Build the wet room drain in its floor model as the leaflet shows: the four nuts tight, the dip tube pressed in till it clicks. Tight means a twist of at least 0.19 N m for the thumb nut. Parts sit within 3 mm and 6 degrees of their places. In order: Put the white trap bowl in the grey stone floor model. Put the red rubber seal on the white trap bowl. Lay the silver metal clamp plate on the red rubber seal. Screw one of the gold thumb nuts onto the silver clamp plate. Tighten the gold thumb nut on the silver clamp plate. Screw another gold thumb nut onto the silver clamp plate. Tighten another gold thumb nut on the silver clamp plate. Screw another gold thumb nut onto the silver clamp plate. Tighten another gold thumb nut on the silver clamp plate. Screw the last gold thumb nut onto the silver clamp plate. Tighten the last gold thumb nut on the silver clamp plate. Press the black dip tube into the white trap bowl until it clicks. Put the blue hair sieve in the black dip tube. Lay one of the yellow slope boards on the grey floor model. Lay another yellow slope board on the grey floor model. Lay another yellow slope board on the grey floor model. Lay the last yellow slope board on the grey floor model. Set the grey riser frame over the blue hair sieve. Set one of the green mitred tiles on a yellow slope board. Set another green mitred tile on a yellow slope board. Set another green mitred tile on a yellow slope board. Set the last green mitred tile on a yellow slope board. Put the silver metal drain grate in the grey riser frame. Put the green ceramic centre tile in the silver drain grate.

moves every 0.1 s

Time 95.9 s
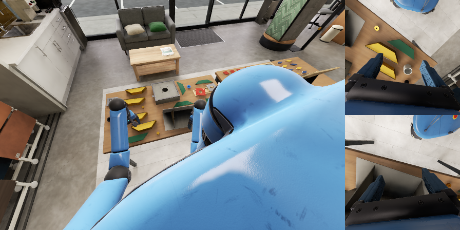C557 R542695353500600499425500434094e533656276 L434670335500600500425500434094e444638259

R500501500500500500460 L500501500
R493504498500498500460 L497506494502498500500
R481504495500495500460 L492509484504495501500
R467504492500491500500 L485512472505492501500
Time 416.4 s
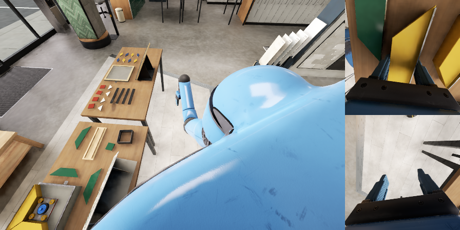C557 R520688400500600499409500457074e528643322 L392732151500600500400500502058e449656203

L500493500500500500490
L500484500
L500479500
L501478500
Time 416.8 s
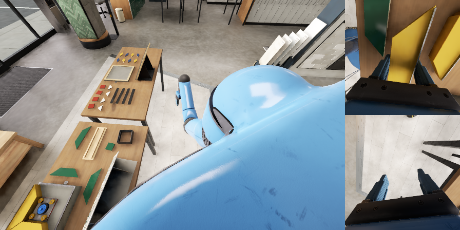C557 R520688400500600499409500457074e528643322 L392724151500600500400500502058e451656204

L501483500
L500491500500500500500
L500498500
L500502500
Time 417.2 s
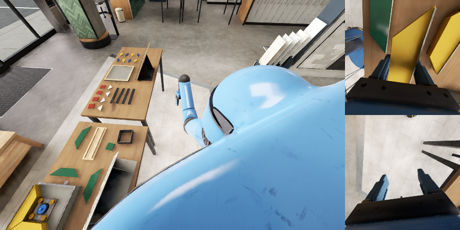C557 R520688400500600499409500457074e528643322 L392718151500600500400500502058e451656205

hold
hold
L494502506500494500500
L488499513500486500500
L482496520500479500500
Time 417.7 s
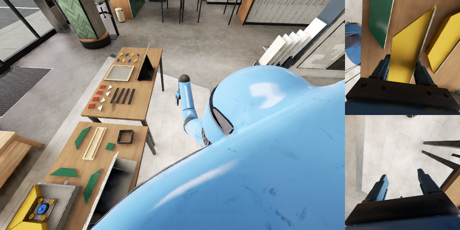C557 R519688400500600499409500457074e528643322 L390717154500600500400500492058e451656205

L477495526500473501500
L473493530500469501500
L472492531501466500500
L472491532501466500500
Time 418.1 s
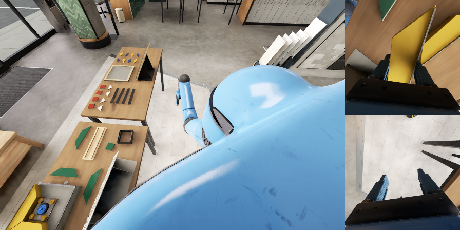C557 R520688400500600499409500457074e528643322 L378712166500600499414499448058e449656204

L471491532501466500500
L471491532501465500500
L470491532501465501500
L471492533501466501500
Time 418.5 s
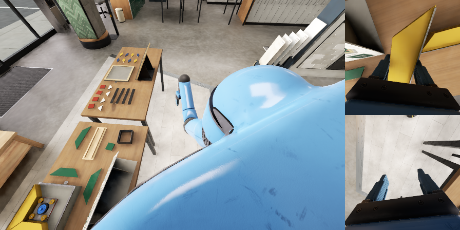C557 R520688400500600499409500457074e528643322 L366707181500600499453499412058e442655203

L471492533501466500500
L470492532500466500500
L470492532500465500500
L473494530501465500500
